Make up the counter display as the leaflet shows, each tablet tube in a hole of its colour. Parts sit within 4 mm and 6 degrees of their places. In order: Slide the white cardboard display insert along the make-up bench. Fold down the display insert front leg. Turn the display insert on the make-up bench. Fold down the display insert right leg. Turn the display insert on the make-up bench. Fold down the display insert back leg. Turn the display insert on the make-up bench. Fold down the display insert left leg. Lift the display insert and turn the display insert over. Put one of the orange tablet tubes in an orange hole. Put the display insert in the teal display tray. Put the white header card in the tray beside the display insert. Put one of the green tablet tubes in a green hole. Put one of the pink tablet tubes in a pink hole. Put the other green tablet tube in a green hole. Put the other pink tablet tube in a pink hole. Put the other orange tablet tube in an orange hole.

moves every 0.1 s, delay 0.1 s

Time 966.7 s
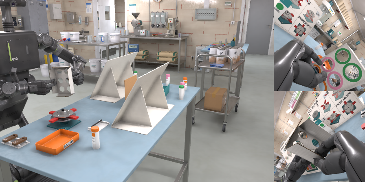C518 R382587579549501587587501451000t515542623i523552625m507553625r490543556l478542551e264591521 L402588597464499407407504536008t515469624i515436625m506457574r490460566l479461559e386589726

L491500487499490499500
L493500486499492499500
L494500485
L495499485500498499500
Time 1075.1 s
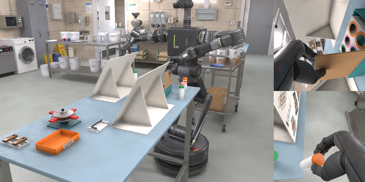C518 R480584741500600500422500438023t515528624i524564626m507566625r490543556l478542551e490553835 L554589641464559428592513464000t515461624i524450626m506447625r490457556l478459551e662533642

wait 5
Lt503486495i498507498m499505498
Rt501517495m499490496 Lt500499500i500501500m500501500
Ri499494498 Lt500501500i500499500m500499500
Lt500501500i500498501m500498500
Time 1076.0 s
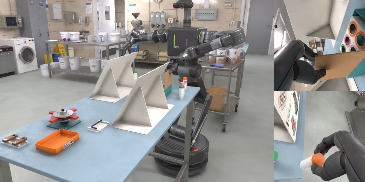C518 R480584741500600500422500438023t515527624i523564625m506566625r490543556l478542551e490553835 L554589641464560428592513464000t515462625i524450626m506447626r490457556l478459551e662533642

Lt500501500i500496501m500497500
Rt501518495i499493498 Lt501501500i501493502m500497500
Ri499492498m500489496 Lt501507499i501487499m500493499r500501502l500501502
Rt501519494 Lt501513499i500482499m500488500r500501504l500502505
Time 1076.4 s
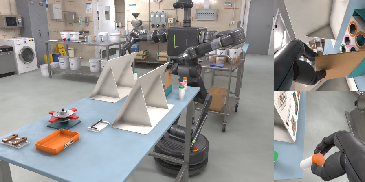C518 R480584741500600500422500438023t515528624i523564625m506566625r490543556l478542551e490553835 L554589641464560428592513464004t515464625i524446627m506444625r490457556l478459551e662533642

Li499488498m500488500r500503505l500501504
Ri499493498 Lt500507500i499491499r500501506
Li500497500r500500504l501500502
Lr500499503
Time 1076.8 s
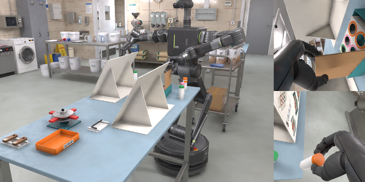C518 R480584741500600500422500438023t515528624i524564625m506566625r490543556l478542551e490553835 L554589641464560428592513464030t515476624i523432625m506432625r490460562l478460555e662533642

Rt501518495 L501497500r500500502l500500502
L501493501l500500502
L502487503
L504481505r500501501l500500502
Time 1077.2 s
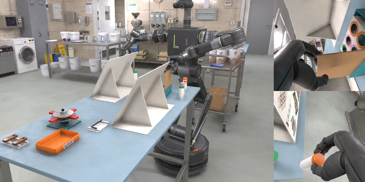C518 R480584741500600500422500438023t515528624i524564625m507566625r490543556l478542551e490553835 L554588642464560428592513464031t516476624i524430625m506431625r490459565l478460558e662532642

L506477506
L509477506
L510479505l501501501
L509484503
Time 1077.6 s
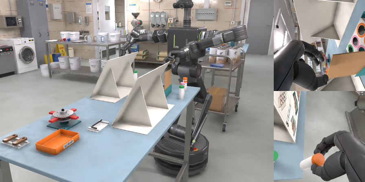C518 R480584741500600500422500438023t515527624i524564625m507566625r490543556l478542551e490553835 L557579644464560428592513464031t515476624i524430625m506431625r490460566l478460559e666528644

L506489502
hold
hold
hold
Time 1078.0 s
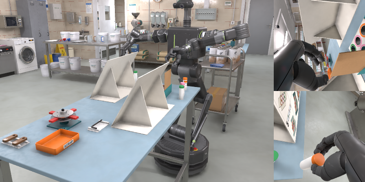C518 R480584741500600500422500438023t515527624i524564625m507566625r490543556l478542551e490553835 L559576645464560428592513464031t515476624i524430625m506431625r490460566l479461560e669526645

hold
R508496496500498500500 L506498496503498501500
R517492492500496500500 L511496493506496501500
R528488487500493500500 L518493490509493502500
R536486483500491500500 L522493488512491503500
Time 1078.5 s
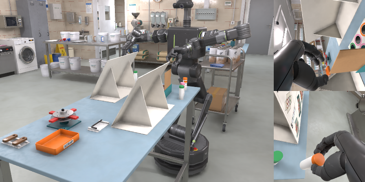C518 R484582739500600500424500435023t515527624i524564625m507566625r490543556l478542551e489554833 L561575643466563430593515468031t515476624i524430625m506431625r490460566l479461560e672526646

R540486480500490500500 L524493486514489503500
R540488478500490500500 L524494486514489503500
R539492477500491500500 L523495486513489503500
R539495476500492500500e491507450 L522496487513489503500
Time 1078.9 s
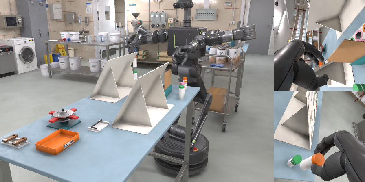C518 R500577731500600500433500425023t515527624i524564625m507566625r490543556l478542551e484560818 L571573638472574439596524485031t515476624i524430625m506431625r490460566l479461560e682528650

R540498476500493500500e492497451 L522496488514489503500
R540499476500494500500t501519494i499492498e493488452 L523496489514489503500
R539499477500495500500t502521493i499491498m499488495e496483452 L523496490514490503500
R538498477500495500500t502524492i498490497m499487494e498480452 L523497491514490503500
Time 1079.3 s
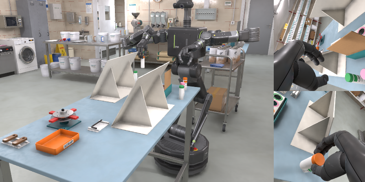C518 R516577721500600500441500420023t515528624i524564625m507566625r490543556l478542551e481559799 L580572633477584450596529505031t515476624i524430625m506431625r490460566l479461560e691532655

R537499475500495499500t502523492e502478452 L522497492513489502500
R536500472500495499500e505476452 L521498493513488502500
R532499469500495500500i499491497e508473455 L520499493511487501500
R529500467500495500500e511479456 L520500493510486500500
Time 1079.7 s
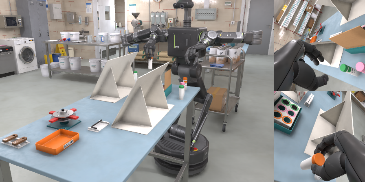C518 R531577710500600500446500416022t515528624i523564625m506566625r490543556l478542551e481551779 L589572630481591463592529525031t515476624i524430625m506431625r490460566l479461560e698537660

R525500464500495499500 L519501494510486499500
R521501461500495499500 L519503495510485498500
R518500459499495500500 L519503495509485498500
R516501459499496500500 L518505495509485498500
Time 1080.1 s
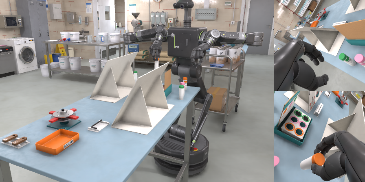C518 R541577694500600501452501412022t516528624i524564625m506566625r490543556l478542551e486545762 L598573628489596473585523547031t515476624i524430625m506431625r490460566l479461560e701539662

R514502458499496500500 L519506496509485499500
R512503458499496500500 L519507496510485499500
R510504457499496500500 L519508496510485498500
R507505456499496500500 L518509496509485498500
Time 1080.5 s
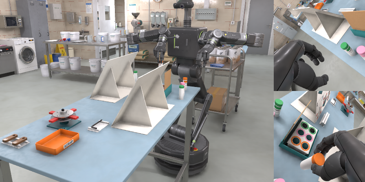C518 R546579677500600501457501410022t516528624i524564625m506566625r490543556l478542551e493545749 L606576626495599484574514566031t515476624i524430625m506431625r490460566l479461560e703541664

R504507456499497500500 L518509497509486498500
R503509457499498499500 L517509498509486499500
R502514460 L514508499507488499500
R501519464 L510506500505491499500
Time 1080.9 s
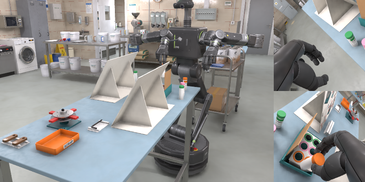C518 R548582659500600501461501408022t516528624i524564625m506566625r490543556l478542551e500546740 L613580624498600497559504580031t515476624i524430625m506431625r490460566l479461560e704543665

R500522478 L506503501503495499500
R500521491t501522493m500487495 L502500501
R500513500
hold
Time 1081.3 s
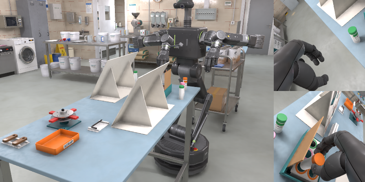C518 R549591651500600501461501408022t516528624i524564625m506566625r490543556l478542551e505549735 L615582624499600500554500584031t515476624i524430625m506431625r490460566l479461560e704543665

R499499502
hold
Rt500521493m500488495
hold
L499499502
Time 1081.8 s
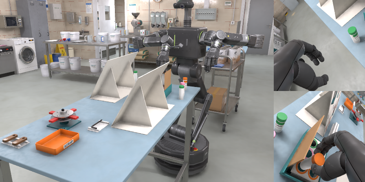C518 R549591651500600500461500408022t515528624i524564625m506566625r490543556l478542551e505550735 L615582624500600500554500584031t515476624i524430625m506431625r490460566l479461560e704543665

R498499503 L498499503
hold
L499498502
hold
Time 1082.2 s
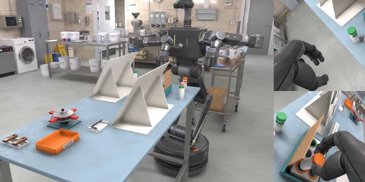C518 R548591651500600500461500408022t515528624i524564625m507566625r490543556l478542551e505550736 L615582625500600500554500584031t515476624i524430625m506431625r490460566l479461560e704543665

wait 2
R500500501
R500502502
R500503502
R500504502
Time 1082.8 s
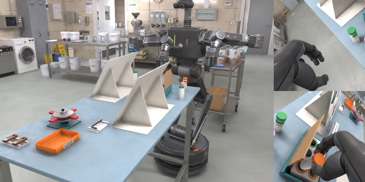C518 R548592651500600500461500408022t515528624i524564625m507566625r490543556l478542551e505551736 L615581625500600500554500584031t515476624i524430625m506431625r490460566l479461560e704543665

R500504501t502521493
R499504501
R499504501
R499503502e502506500
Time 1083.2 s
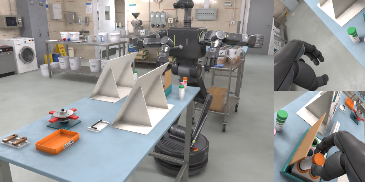C518 R548594652500600500461500408022t515528624i524564625m507566625r490543556l478542551e505552736 L615581625500600500554500584031t515476624i524430625m506431625r490460566l479461560e704543665

R500502502
R500502501
R500503501
R500502501
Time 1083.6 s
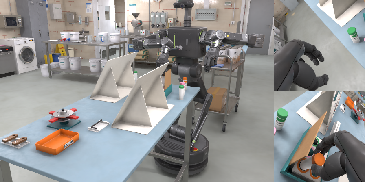C518 R548595652500600500461500408022t515528624i524564625m507566625r490543556l478542551e505554736 L615581625500600500554500584031t515476624i524430625m506431625r490460566l479461560e704542665

R500502502
R500503502
R499504502
R499504501
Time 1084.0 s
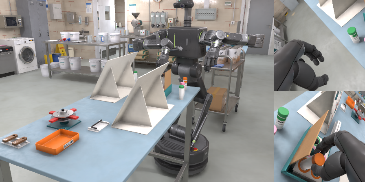C518 R549597652500600500461500408022t515528624i524564625m507566625r490543556l478542551e505554736 L615582625500600500554500584031t515476624i524430625m506431625r490460566l479461560e704542665

R499504501
R500505501
R500505501
R500505501
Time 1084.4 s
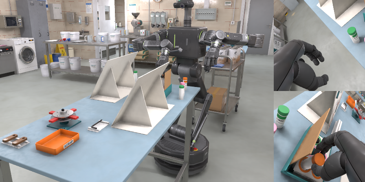C518 R548599652500600500461500408022t515528624i524564625m507566625r490543556l478542551e505555737 L615581625500600500554500584031t515476624i524430625m506431625r490460566l479461560e704542665

R500505501
R500506502
R500505502t503521493
R499505502
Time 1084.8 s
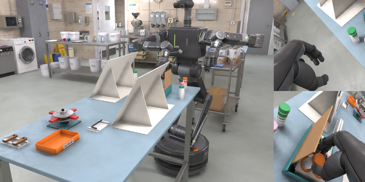C518 R549602652500600500461500408022t515528624i524564625m507566625r490543556l478542551e505557737 L615581625500600500554500584031t515476624i524430625m506431625r490460566l479461560e704542665

R500505501
R500505501
R500504501
R500504501
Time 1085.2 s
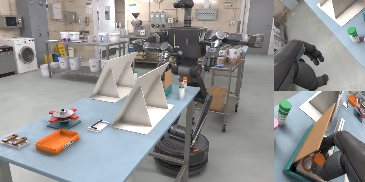C518 R549604652500600500461500408022t516528624i524564625m507566625r490543556l478542551e505558737 L615581625500600500554500584031t515476624i524430625m506431625r490460566l479461560e704542665

R500503501
R500502501
R499501501
R499501501
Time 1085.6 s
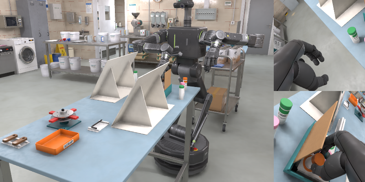C518 R549606652500600500461500408022t516528624i524564625m507566625r490543556l478542551e506559737 L615581625500600500554500584031t515476624i524430625m506431625r490460566l479461560e704542665

R499501501
R500501501
R500501501
R500501502
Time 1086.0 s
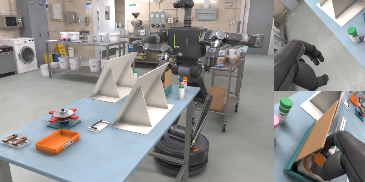C518 R548607652500600500461500408022t516528624i524564625m507566625r490543556l478542551e506559737 L615581625500600500554500584031t515476624i524430625m506431625r490460566l479461560e704542665

hold
R500499501
hold
hold
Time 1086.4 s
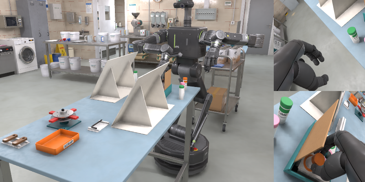C518 R549607652500600500461500408022t516528624i524564625m507566625r490543556l478542551e506559737 L615581625500600500554500584031t515476624i524430625m506431625r490460566l479461560e704542665

R499499501
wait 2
Rt501517495i499493498m500491497
Rt500506498i500498499m500497499
Rt500499500i500501500m500501500
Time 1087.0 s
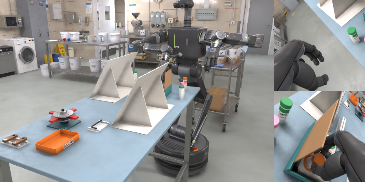C518 R549607652500600500461500408022t516528624i524564625m507566625r490543556l478542551e506559737 L615581625500600500554500584031t515476624i524430625m506431625r490460566l479461560e704542665

Rt500499500i500501500m500501500
Rt500498500i500502500m500502500
Rt500498500i500503500m500502500
Rt500495500i500507500m500506500r500499501l500499501
Rt500491500i499511500m500509500r500499502l500500503
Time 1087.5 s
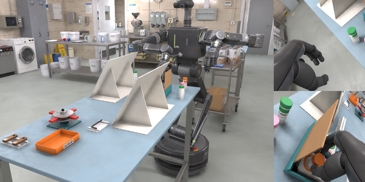C518 R549607652500600500461500408028t516525624i524567625m507569625r490543556l478542551e506559737 L615581625500600500554500584031t515476624i524430625m506431625r490460566l479461560e704542665

Rm500507500r500498506l500499504
Rr500499504l501497504
Rr500497505l501498505
Rr500498503l500500503
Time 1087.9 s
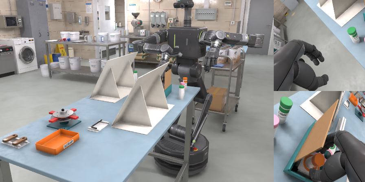C518 R549607652500600500461500408045t516517624i523577625m507577625r490541560l478540555e506559737 L615581625500600500554500584031t515476624i524430625m506431625r490460566l479461560e704542665

R500498502r500499503l500500503
R500494502t499500500r500500502
R500489502
R500482501r500500502
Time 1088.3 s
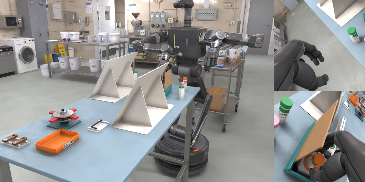C518 R549606652500600500461500408046t515516624i523578625m507577625r490539564l478539559e505559737 L615581625500600500554500584031t515476624i524430625m506431625r490460566l479461560e704542665

R500478501r500501501
R500479501r500501501
R500484501
R500491501
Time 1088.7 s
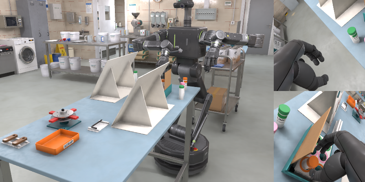C518 R549599652500600500460500408046t515516624i523578625m507577625r490540565l478539559e505555736 L615581625500600500554500584031t515476624i524430625m506431625r490460566l479461560e704542665

hold
hold
hold
R499493508
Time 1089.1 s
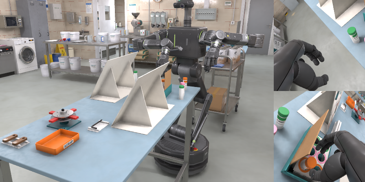C518 R549597652500600500461500408046t515516624i523578625m507577625r490540566l478539559e505554736 L615581625500600500554500584031t515476624i524430625m506431625r490460566l479461560e704542665

R500486516500499501500
R499482527
R499483537500500500500
R496487544500503500500
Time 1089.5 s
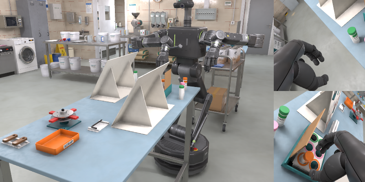C518 R549592659499600500461500408046t515516624i523578625m507577625r490540566l478539559e502551739 L615582624499600500554500584031t515476624i524430625m506431625r490460566l479461560e704542665

R494492546500504500500
R491496546500504500500e482503524
R489498546500504500500
R487499546501505500500
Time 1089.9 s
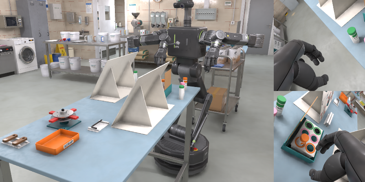C518 R546589677500600499457499410046t515516624i523578625m507577625r490540566l478539559e494550748 L615581625499600500554500584031t515476624i524430625m506431625r490460566l479461560e704542665

R485499545501505500500
R483499545501505500500
R481499545501504500500
R477500543501504499500
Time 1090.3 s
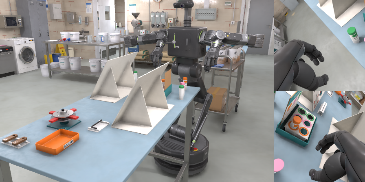C518 R540589695499600499451499413046t515516624i523578625m507577625r490540566l478539559e487551760 L615581625499600500554500584031t515476624i524430625m506431625r490460566l479461560e704542665

R474502539501504499500
R469504535500504500500
R466505531500503500500
R462505528500503500500
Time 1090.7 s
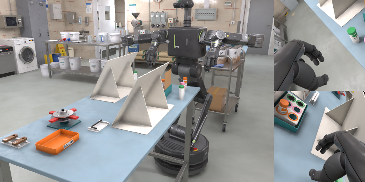C518 R529590710500600499446499416046t515516624i523578625m507577625r490540566l478539559e481551779 L615581625499600500554500584031t515476624i524430625m506431625r490460566l479461560e704542665

R461506526501503500500
R460507524501503500500
R461509521500502500500
R461514518
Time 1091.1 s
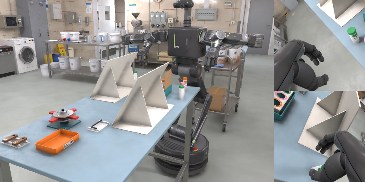C518 R514593720500600500443500418046t515516624i523578625m507577625r490540566l478539559e480551803 L615581625499600500554500584031t515476624i524430625m506431625r490460566l479461560e704543665

R462518516
R469517512
R477514508
R487508504
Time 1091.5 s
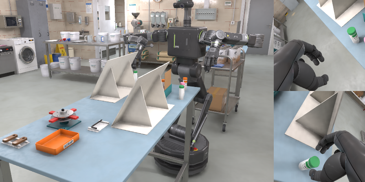C518 R501599726500600499443500418046t515516624i523578625m507577625r490540566l478539559e483550820 L615581625499600500554500584031t515476624i524430625m506431625r490460566l479461560e704543665

hold
R499500500
hold
hold
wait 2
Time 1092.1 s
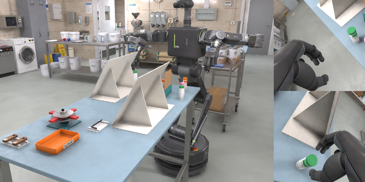C518 R499601726500600499443499418046t515516624i523578625m507577625r490540566l478539559e484550823 L615581625499600500554500584031t515476624i524430625m506431625r490460566l479461560e704542665

R500500499
hold
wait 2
R500502500t500501500
R500504500t501509499i500496499m499496499r500500499
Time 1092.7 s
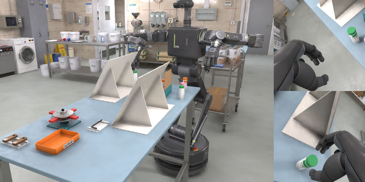C518 R499601726500600499443499418046t515516624i523578625m507577625r490540566l478539559e484551822 L615581625500600500554500584031t515476624i524430625m506431625r490460566l479461560e704542665

R500507499t500502500i500498500m500498500r500500501
R500509499t500506500i500497500m500497500r499500500
R500510499t501515497i500492499m500492498r500501498l501500498
R500510500t500502500i500499500m500499500r499500500l501500500
